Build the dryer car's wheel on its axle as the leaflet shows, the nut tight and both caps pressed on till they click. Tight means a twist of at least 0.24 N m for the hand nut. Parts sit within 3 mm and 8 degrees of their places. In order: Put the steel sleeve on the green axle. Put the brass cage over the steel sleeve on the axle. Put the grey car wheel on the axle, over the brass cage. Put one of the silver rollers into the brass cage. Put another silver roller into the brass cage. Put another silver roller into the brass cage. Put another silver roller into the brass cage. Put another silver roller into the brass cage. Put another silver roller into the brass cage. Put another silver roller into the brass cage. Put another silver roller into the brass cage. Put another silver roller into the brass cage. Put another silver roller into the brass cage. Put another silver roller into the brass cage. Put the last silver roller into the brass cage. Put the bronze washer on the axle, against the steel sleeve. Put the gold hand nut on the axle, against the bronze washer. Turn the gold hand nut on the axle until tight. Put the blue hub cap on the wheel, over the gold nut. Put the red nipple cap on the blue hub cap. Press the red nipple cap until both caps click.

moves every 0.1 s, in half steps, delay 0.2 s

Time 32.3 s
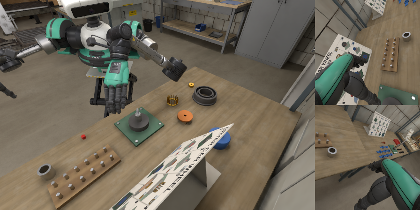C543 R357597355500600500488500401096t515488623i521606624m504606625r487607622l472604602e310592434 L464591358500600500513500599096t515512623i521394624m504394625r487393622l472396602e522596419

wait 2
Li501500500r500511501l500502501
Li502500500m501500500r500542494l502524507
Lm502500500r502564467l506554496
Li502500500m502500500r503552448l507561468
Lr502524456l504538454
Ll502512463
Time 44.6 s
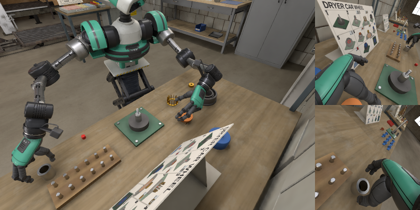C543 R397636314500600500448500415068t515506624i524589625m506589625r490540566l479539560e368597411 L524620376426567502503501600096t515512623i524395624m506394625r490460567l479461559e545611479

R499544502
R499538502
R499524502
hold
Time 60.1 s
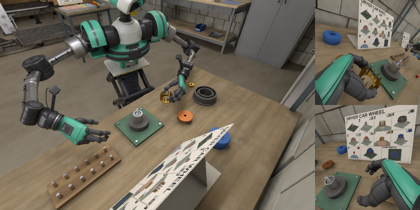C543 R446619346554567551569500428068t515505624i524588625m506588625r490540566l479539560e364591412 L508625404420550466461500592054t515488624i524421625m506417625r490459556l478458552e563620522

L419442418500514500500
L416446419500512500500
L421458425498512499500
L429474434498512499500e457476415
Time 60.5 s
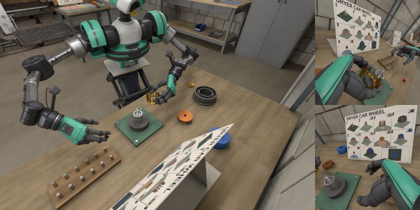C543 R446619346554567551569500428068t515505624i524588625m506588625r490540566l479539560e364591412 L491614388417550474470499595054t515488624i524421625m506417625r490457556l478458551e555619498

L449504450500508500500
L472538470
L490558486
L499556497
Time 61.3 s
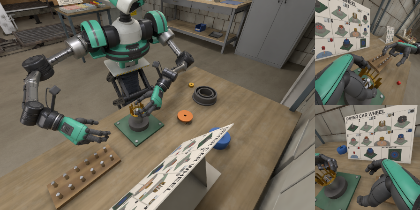C543 R446619346554567551569500428068t515505624i524588625m506588625r490540566l479539560e364591412 L479622377416550479476500597054t515488624i524421625m506417625r490457556l478458551e546620487

hold
L501502504500496500500
L501506509500490500500
L501510509
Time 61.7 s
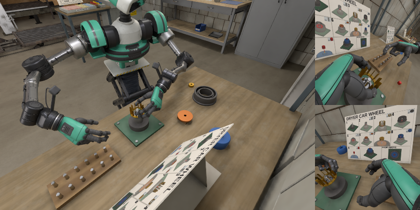C543 R446619346554567551569500428068t515505624i524588625m506588625r490540566l479539560e364591412 L479623377416550479475500597054t515488624i524421625m506417625r490457556l478458551e546620487

L502510507
L501520503
L499530502
L499542502
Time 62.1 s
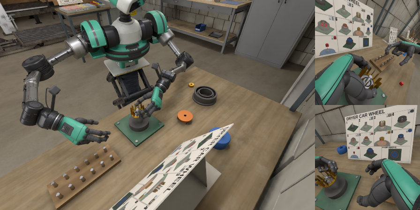C543 R446619346554567551569500428068t515505624i524588625m506588625r490540566l479539560e364591412 L480625378417550475472500596054t516488624i524421625m507417625r490457556l478458551e546622489

L499542502
L500540500
L500532500
L502518501
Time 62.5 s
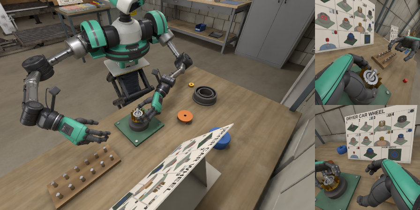C543 R446619346554567551569500428068t515505624i524588625m506588625r490540566l479539560e364591412 L480634378417550476472500596054t515488624i524421625m507417625r490457556l478458551e545625491

hold
hold
hold
Lt501494500i500502500m499505500
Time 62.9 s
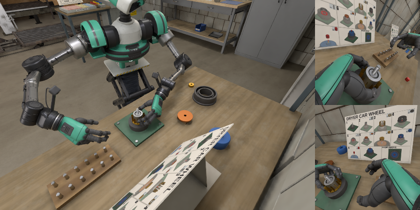C543 R446619346554567551569500428068t515505624i524588625m506588625r490540566l479539560e364591412 L480636378417550476472500596054t516488624i524421625m506417625r490457556l478458551e545626491

Lt500499500i499500500m500501500
Lt500501500i500499500m500499500
Lt500501500i500498500m500498500
Lt500502500i500497500m500498500
Lt500502500i500497500m500497500
Lt500509500i500490500m500492500r500502504l501501503
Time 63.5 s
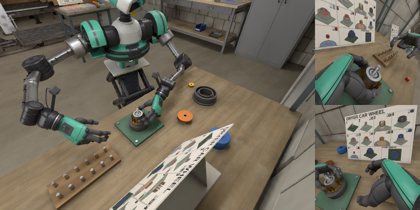C543 R446619346554567551569500428068t515505624i524588625m506588625r490540566l479539560e364591412 L480636378417550476472500596060t515490624i523418625m506414626r490457556l478458551e545626491

Lt500513500i500486500m500488500r500501504l500501503
Lm500491500r500502507l501502506
Lm500496500r500500504l500501503
Lr500500504
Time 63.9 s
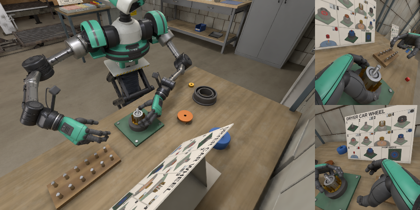C543 R446619346554567551569500428068t515505624i524588625m506588625r490540566l479539560e364591412 L480636378417550476472500596084t515503624i523404625m507403626r490459561l478460555e545626491

Lr500500502l500500502
L499492502r500500502
L499480502r500500502e509490497
L500460500l501500502e511484493
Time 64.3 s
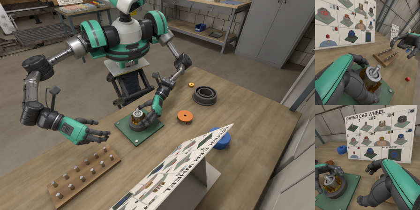C543 R446619346554567551569500428068t515505624i524588625m506588625r490540566l479539560e364591412 L480636378417550476472500596086t515504624i523404625m507403626r490459564l478460557e545626491

L500444500r500501501e510480488
L500430500e509476486
L499426502
L499434502
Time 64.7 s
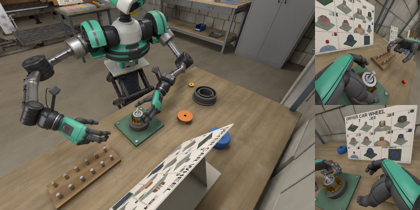C543 R446619346554567551569500428068t515505624i524588625m506588625r490540566l479539560e364591412 L480625378417550476472500596086t515504624i523404625m507403626r490459566l479461559e547622489

L497450501
L500470500
hold
hold
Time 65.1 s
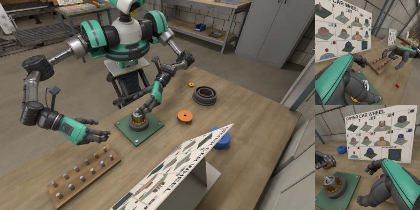C543 R446619346554567551569500428068t515505624i524588625m506588625r490540566l479539560e364591412 L480615378417550476472500596086t515504624i523404625m507403626r490460566l479461559e548618487

L500500500
hold
R500496500t500504500i500497500m500497500 L501500503498500499500t500496500i500503500m500502499
R502478501t500509500i500494500m500492500 L519500512495506494500t500490500i500509500m500508499
R507458504t500506500m500490500 L542504526491512489500t500487500i500512500m500511500
R535450523492492498500t500505500i500494500m500495500e501486496 L573504542485520483500t500487500i500512500m500512500
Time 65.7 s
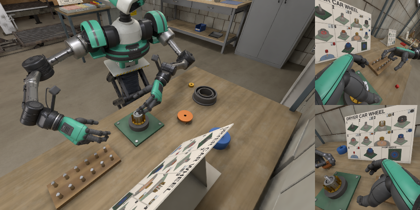C543 R446619346554567551569500428065t515507624i524586625m506587625r490540566l479539560e364591412 L480615378417550476472501596082t515502624i523405625m507404625r490460566l479461559e549618488

R566458544484482497500t500504500i500495500m500496500e506490494 L596510555480528477500t500489500i500511500m500512500
R595478563477474495500t500504500i500496500 L616510564475532471500t500496500i500505500m500505500
R609500572475472494500i499499500m500497499 L623514570474536469500t500497500i500504500m500505500
R616512578473470494500t500510499i499495500m500494499r500501498l500500498 L626514571475538467500i500501500m500501500
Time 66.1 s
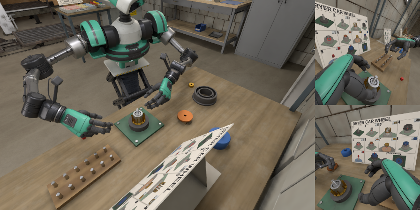C543 R454610352550570551575494434050t515514624i524579625m506579625r490540566l479539560e365589411 L495617387421559482488514598052t515487624i523420625m507419625r490460566l479461559e558617499

R617512581473470494500t500501500i500499500m500499500r500501500l500499500 L628512572475538467500t500489499i500506499m500506499r500500498l500500499
R617512583473470494500m500501500r500500501e545520476 L629512570473538466500t499500500i500501500m500501500r500500501l500501500
R617514583473470494500l500500501e555520473 L627512569472538468500t500492499i500504499m500505499r500500499l500500499
R617512581471470493500e563520472 L627512569475538467500t500503501i500498501m500499501r500500501l500500501
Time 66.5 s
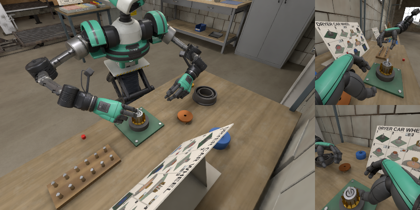C543 R478613367543577547586480454041t515519624i524576625m506575625r490541565l479539559e373594407 L521620402433573487517531593042t515481624i523425625m507423625r490460565l479461559e563616512

R617514581473470494500 L628514572475538467500
R618510579473470494500 L628514574475538467500
R617514581473470494500 L627518576475538467500t500502500i500499500
R617512581471470493500e598512482 L627520576475538467500l501500500e514470509
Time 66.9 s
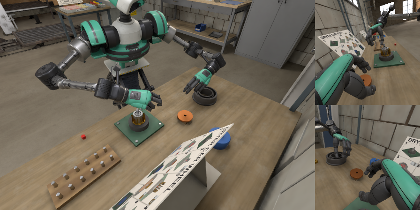C543 R501616384537584540593469478046t515517624i524577625m506577625r490540566l479539560e388598401 L547623416448585488547541578044t515482625i523423626m507423626r490460566l478461560e567613518

R617514581473470494500e602506488 L625520575475538467500e516466503
R615510580473470494500 L613518569478536470500
R613514582473472494500 L595522559481530473500
R611512581471472493500 L561530538489520482500
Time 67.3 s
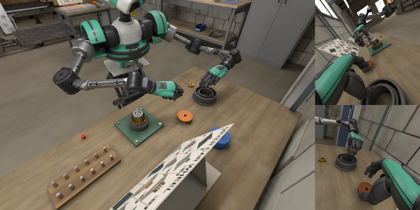C543 R525619400533589531593464505046t515517624i524577625m506577625r490540566l479539560e409600399 L573627431465592482574539555046t515484625i523423626m507423626r490460566l479461560e569607519

R611512581471470493500e614494519 L529536520495510490500
R606514575473470494500e613490527 L509526505
R597520566475474492500e602492534
R573534548481482494500
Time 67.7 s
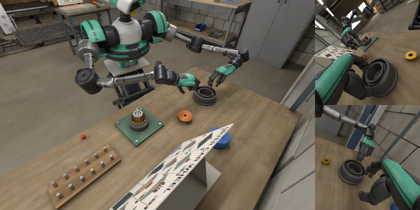C543 R550622418531593518586464535046t515517624i524577625m506577625r490540566l479539560e433600402 L584634437472594479584535543046t515484625i523423626m507423626r490460566l479461560e569607518

R547546530489488496500
R523550514494496498500
R511542506
R502526501
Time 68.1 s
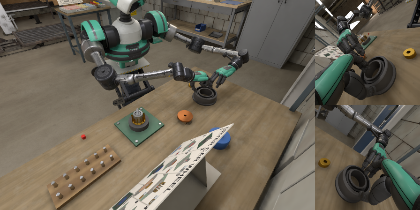C543 R561629425532594513581466547046t515517624i524577625m506577625r490540566l479539560e444602408 L585634437472594479584534543046t515484625i523423626m507423626r490460566l479461560e569607518

R501512498500500500500
hold
hold
hold
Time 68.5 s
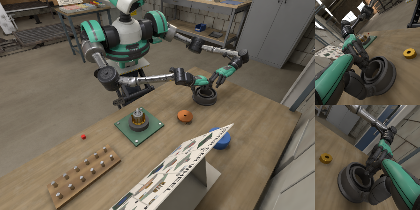C543 R562634425532594512581466547046t515517624i524577625m506577625r490540566l479539560e445603409 L584634437472594479584534543046t515484625i523423626m507423626r490460566l479461560e569607518

hold
hold
R497498501 L497500501
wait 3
R496516499 L496518499
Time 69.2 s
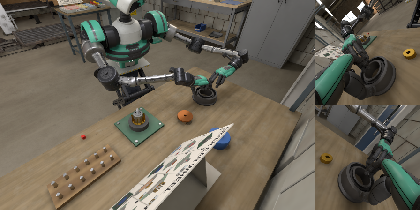C543 R562634425532594512581466547046t515517624i524577625m506577625r490540566l479539560e445603409 L584634437472594479584534543046t515484625i523423626m507423626r490460566l479461560e569607518

R494534500 L492536498
R494546500 L492544498
R497540501 L499538497
R497526501 L500524500
hold
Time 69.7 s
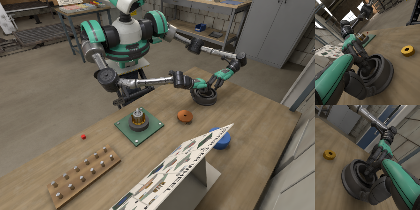C543 R561640425532594512581466547046t515517624i524577625m506577625r490540566l479539560e443607410 L583640437472594479584534543046t515484625i523423626m507423626r490460566l479461560e568609518

hold
R499498502
hold
Rt500505500i500495500m500496500 Lt500495500i500505500m500506500
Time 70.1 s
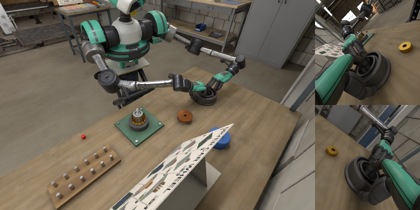C543 R561642425532594512581466547046t515517624i524577625m506577625r490540566l479539560e443608410 L583643437472594479584534543046t515484625i523423626m507423626r490460566l479461560e568610518

hold
Rt500505500i500495500m500496500 Lt500495500i500506500m500506500
Rt500504500i500495500m500496500 Lt500495500i500506500m500506500
Rt500504500i500495500m500496500 Lt500495500i500506500m500506500
Rt500504500i500495500m500496500 Lt500495500i500506500m500506500
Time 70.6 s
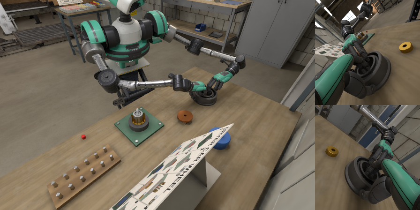C543 R561642425532594512581466547035t515522624i524571625m506572625r490540566l479539560e443608410 L583643437472594479584534543034t515478625i523429626m506430626r490460566l479461560e568610518

Rt500504500i500501500m500496501 Lt500501500i500506500m500501500
Rt500499500m500496501 Lt500492498i500504499m500505498
R500500500t500506499i499495499m500498499r500500499 Lt502478494i499510497m499510496r500500497l500500498
Rt501519495i499487497m500492496r500500497l500500498 L500500500t503465488i498515495m499516493
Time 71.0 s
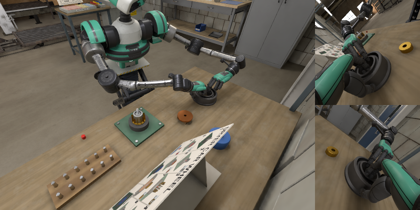C543 R561642425532594512581466547031t515524625i524571626m506569626r490540566l479539560e443608410 L583642437472594479584534543030t515478625i524434626m507433626r490460566l479461560e568610518

Rt502526492i498485496m500490495l501500497 Lt504464486i498517494m499517492r500500497l501500497
Rm500490496r500500497 Lt504464486i498518494m499518492r500500497
Rt502526491i498486496m500489495r500500497l501501497 Ll501499498
Rt502524492m500489496r500500497 Lr500500497l500500498
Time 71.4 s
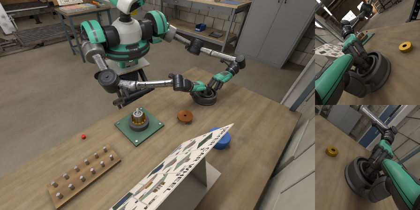C543 R561643425532594512582466547027t515526624i524568625m506567625r490540564l479539558e443608410 L583643437473594479584534543026t515475624i524434626m507434625r490460563l479461557e568610518

Rr500500497l500500498 Ll500500498
Rr500500497l500500498 Lt503465486r500499497l500500498
R500490500 L500490500
R498472499m499489496r500501497l500501498 L498472499r500499497l500499498
R485452493t502525491l500501498e485478483 L486452491
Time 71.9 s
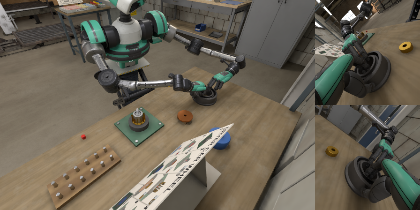C543 R561642425532594512582466547027t515526624i523568625m507567625r490540559l479540554e444608410 L583643437473594480584534543026t515475624i524434626m507434626r490459559l479460554e568610518

R460430481t503529490i498484496m499487495e462472469 L462430480
R429420467t503532488i498483495m499486494r499501499l500501499e437476461 L433416466r500499499l500499499
R406430454t503533487i498482494m499485493l500501499e420486462 L409426455e498498493
R397446447r500501499e410490467 L399442447e496502486
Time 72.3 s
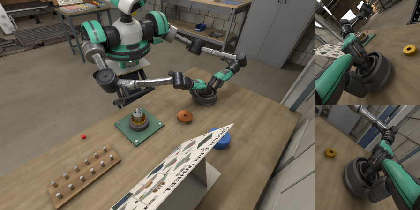C543 R555633421532594512582467547026t515527624i523568626m507567625r490541557l478541552e437604405 L578634433473594480584533543026t515475624i524434626m507434626r490459557l478459552e569609518

R397458442r500501499e409492476 L397454447m499519491r499499499e491506481
R398458443e410492480 L397456447e490508472
R396456444e410490486 L397454449e488506465
R392454445e411488491 L395454448e488504458
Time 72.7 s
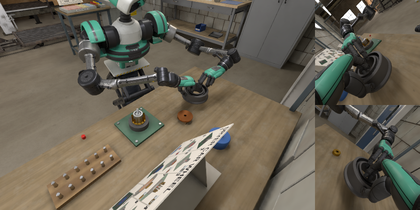C543 R537626411532594512582466547025t515527624i523567626m506567625r490542556l478542551e419602400 L560626423473594480584533543026t515475624i524434626m507434626r490458556l478458551e567610514

R392452445e413484498 L395450448497500503500e485500453
R392456445e415484503 L397450449e483496448
R393458446e420484506 L399448449e479492445
R395458446e426484510 L399448449e477488440
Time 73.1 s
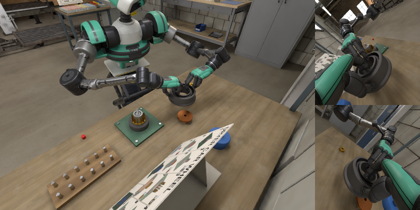C543 R517619400532594512582466547025t515527624i523567626m506567625r490542556l478542551e401599399 L539620411473594480584533543026t516475624i524434626m508434626r489457556l478458551e564610505

R396454444e434480511 L399448447e474486437
R397454442e438478512 L399448447e468482434
R397456442e443478514 L398450445e463480432
R396456444e449480515 L398450445e458476432
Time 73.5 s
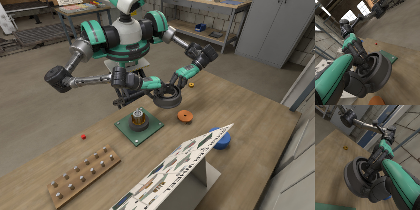C543 R494611387532594512582466547025t515527624i523567626m507567625r490542556l478542551e387596401 L517611399473594481584533543026t516475624i524434626m508434626r489457556l478458551e559607492

R396458444e455480515 L398448445e454472433
R405470449e462484515 L406460452e453476443
R421492458e468490515 L420484462e459490458
R443520474e475500513 L445514476e471508478
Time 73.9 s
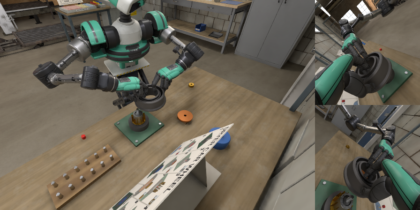C543 R476605377532594512582466547025t515527624i523567625m506567625r490542556l478542551e377592404 L499605388473594481584533543026t516475624i524434626m508434626r489457556l478458551e550602478

R470544489e482508511 L472538489e484524497
R490552499e489512509 L492544498e494528511
R497544501e494512506 L501540503e498528512
R499526504e497508503 L503524505e501520511
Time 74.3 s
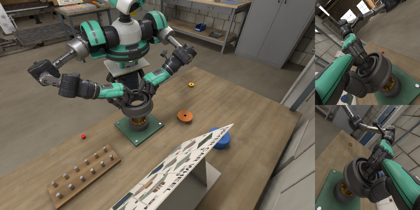C543 R466612372532594512581466547025t515526624i523567625m507566625r490542556l478542551e373593406 L489612383474594481584532544026t516475624i524434626m508434626r489457556l478458551e545605476

R497508503e499504502 Le502510507
Re499500502 L500488506
hold
hold
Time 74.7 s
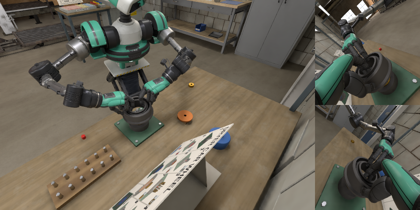C543 R467618371532594512582466547025t515527624i523567625m507567625r490542556l478542551e373594407 L489618383473594480584533543026t516475624i524434626m508434626r489457556l478458551e545607477

R500492508497500503500 L503496509493500508500
R501494509493500508500 L505504512490500512500
R501502509493500508500 L503510511492500512500
R500508506i499483494m499484492r500501500 L501510511
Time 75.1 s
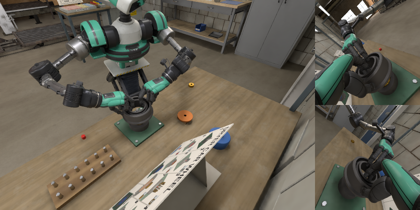C543 R467619372529595510583470548025t515527624i523567625m507567625r490542556l478542551e373594407 L489620383470593478583537543026t516475624i524434626m508434626r489457556l478458551e546610479

R498518506 L500516508496502505500
R497524503 L500522506
R497526503498500499500 L501524504
R497520501 L500518506
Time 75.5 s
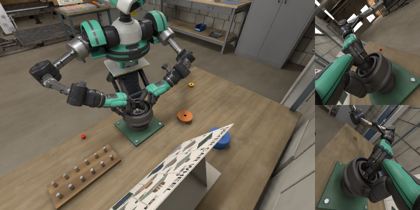C543 R467624372527596509583472548025t515527624i524567625m507566625r490543556l478542551e373595407 L489625384468592476582539542026t516475624i524434626m508434626r489457556l478458551e545614481

R497508503 L500506506
R497496503
hold
hold
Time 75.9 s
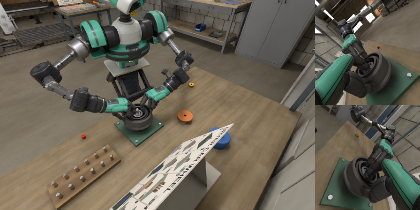C543 R467628372527596508583473548025t515527624i524567625m507567625r490543556l478542551e373596407 L489630383468592476582539542026t516475624i524434626m508434626r489457556l478458551e544615481

L500486506
R494490505
hold
L500486506
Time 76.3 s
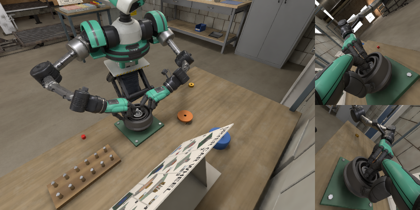C543 R467628372527596508583473548025t515527624i524567625m507567625r490543556l478542551e373596407 L489630383468592476582539542026t516475624i524434626m508434627r489457556l478458551e544615481

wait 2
Rt503526491i499488496m498487494 Lt502471490i498514495m498515493r500499500l500500499
Rt502520494i500490497m498490495 Lt501477493i498512496m498512494
R497488503t502516496i500492498m499492496 Lt501481495i498510497m498510495
Rt501513497i500493499m500494498 Lt500484496i499508498m498509496
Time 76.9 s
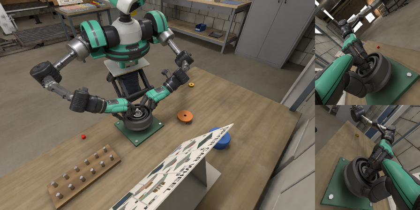C543 R467628372527596508583472548026t515526624i524568626m505567625r490543556l478542551e373596408 L489630383468592476582539542027t516475624i524434626m508434627r490457556l478458551e544615481

Ri499495500 Lt500483496i500504498m499506497
R503510505t500502500i499499500m501502502 L493514502500500500500t500488497i500498500m500499501
R501512503t500500501i499501500m501502502r500500501l501500501 L492516498t501491498m500498501
Rr500499502l501499501 Li500499501m500498501
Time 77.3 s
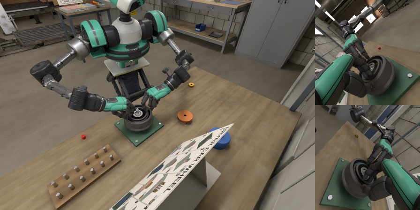C543 R466626372528596507583472548010t516535622i524560624m505561623r490543556l478542551e373596408 L490628384467591475581541541017t515473624i523441624m506442623r490457556l478458550e545615482

Rt500501500 Lt501492499
R501510503t500502499i500499500 Li500499500
Ri500499500r500501499 Lt501493499i500499500l501500501
Rl500501500
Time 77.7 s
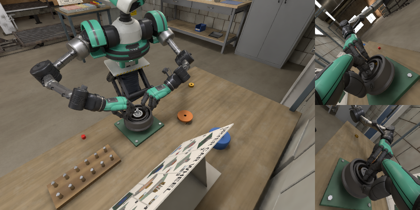C543 R466627372528596507583472548013t515533623i523560624m506562624r490542557l479541552e373596408 L490628384467591474581541542020t515474624i523438624m506439624r490457556l478458551e545615482

Lm500499500
Lr500501501
Ri500501500
hold
Rt501502500
hold
hold
hold
hold
hold
hold
hold
hold
hold
hold
hold
hold
hold
hold
Ll500500501
hold
hold
Ll501500500
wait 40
R499508502 L494514500
R497508501t501500500i501501500m500501500r500499501l501499501 L496512501t500494499i500499500m500499500r500500501l500501501
R496506499t500495501i501505501m500505501r499499502l500500501 L497510501t500498500i501495501m500495501r500501505l501501504
R496502499t500491501i501509501m500508501r500499505l500499503 L499506502t500502500i501492501m500492501r501503505l501503504
R496494499t500489502i500508501r500499504l501498506 L499498504t500503500i501493501m500492501r500502506l500501505
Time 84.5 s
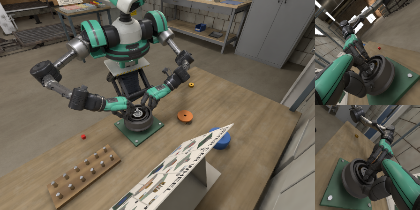C543 R466627372528596507583472548014t515533623i523561624m506563624r490542558l479541552e372596408 L490628384467591474581541541022t515474624i523438624m506438624r490458558l478459552e545615482

R494482500m500504500l501498506 L501488504r500501505l500501504
R490468497t500497500i500502500r500500502l500499504 L508472509
R487460494r500500502 L513462511502500501500
R494458494502506501500e497482497 L519460512503496503500e521484507
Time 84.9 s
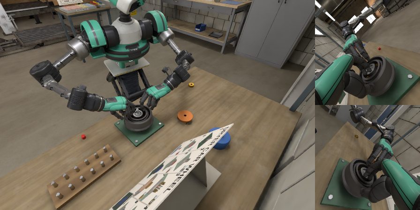C543 R465625372528596508583472548032t515523625i524570625m506570625r490541562l479539558e372595408 L490626384467591475581541541033t515477624i524430626m506429625r490460565l479461558e546614482

R502464492503516503500r500500502 L525468514506488508500e526490517
R517476486504536508500 L545482523512470516500
R526488479505554510500r500499501 L566494536519454527500
R532498477505564510500r500499501 L580502544521446532500
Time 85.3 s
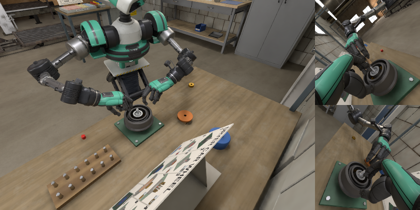C543 R465616369526596507589473537033t515523624i524571625m506571625r490541565l478539559e371592407 L496618388465590475575543551033t515477624i524430626m506429625r490460566l479461559e551613486

R535500475505568512500 L581502549521446534500
R536500473507568513500 L577502547521446534500
R536498472507568511500 L576504545523446534500
R536500472505568510500 L576504545523444534500
